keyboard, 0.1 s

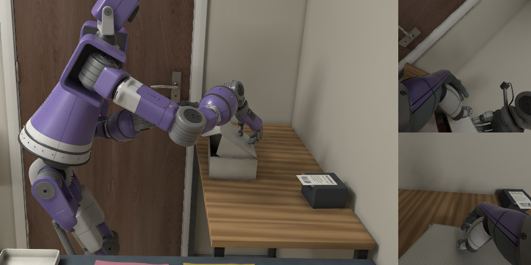R 212 621 1755, -14 86 48, 96 24 -16, 23, tips 15 27 125, 21 65 125, 4 66 125, -12 66 122. L 44 546 1766, 98 7 -20, -21 19 -96, 22, tips 15 -28 124, 21 -65 125, 4 -65 125, -12 -66 122. Base. Camera 748, 2 33 94, 100 -6 0

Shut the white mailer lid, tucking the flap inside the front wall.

R> z2 L> d3 f2 s3
